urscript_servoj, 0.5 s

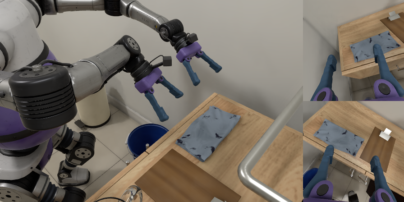R joints 103 33 -109 108 -126 86 108, 571 -199 934, 61 -32 -72, -46 -89 0, 100. L joints 84 14 -92 64 -92 25 -1, 708 -50 936, 55 -67 -50, -77 -64 0, 100. Torso joints 168. Camera 519 -758 1429, -1 76 -65, 100 -2 -4
servoj([1.8021, 0.5695, -1.9078, 1.8874, -2.1978, 1.5045, 1.8785]) # right
rq_move(0) # right
servoj([1.4712, 0.2453, -1.6050, 1.1137, -1.6123, 0.4279, -0.0211]) # left
rq_move(0) # left
set_torso([0.168])

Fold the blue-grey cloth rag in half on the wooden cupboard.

halt
